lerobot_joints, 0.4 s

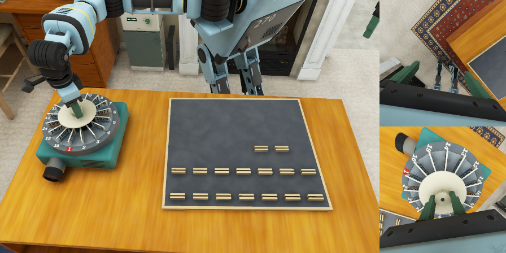R joints 108 127 -84 81 -87 92 -139, 70 -777 154, 0 0 -100, -100 -5 0, 35. L joints 125 37 -74 113 108 -107 81, 407 145 284, 0 0 -100, 0 -100 0, 110. Torso joints 436. Base. Camera 736 -804 818, -50 34 -80, 56 83 0
{"right_j1.pos": 108.5, "right_j2.pos": 127.2, "right_j3.pos": -84.4, "right_j4.pos": 81.0, "right_j5.pos": -87.4, "right_j6.pos": 92.2, "right_j7.pos": -139.0, "right_grip.pos": 31, "left_j1.pos": 124.9, "left_j2.pos": 36.8, "left_j3.pos": -74.3, "left_j4.pos": 113.4, "left_j5.pos": 108.1, "left_j6.pos": -106.5, "left_j7.pos": 80.6, "left_grip.pos": 100, "t1.pos": 436.0, "forward.pos": 0.0, "left.pos": 0.0, "turn_left.pos": 0.0}

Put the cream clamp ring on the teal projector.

{"right_j1.pos": 108.6, "right_j2.pos": 127.4, "right_j3.pos": -84.9, "right_j4.pos": 81.4, "right_j5.pos": -87.4, "right_j6.pos": 91.7, "right_j7.pos": -138.9, "right_grip.pos": 27, "left_j1.pos": 124.9, "left_j2.pos": 36.8, "left_j3.pos": -74.3, "left_j4.pos": 113.4, "left_j5.pos": 108.1, "left_j6.pos": -106.5, "left_j7.pos": 80.6, "left_grip.pos": 100, "t1.pos": 436.0, "forward.pos": -0.1, "left.pos": -0.1, "turn_left.pos": 0.0}
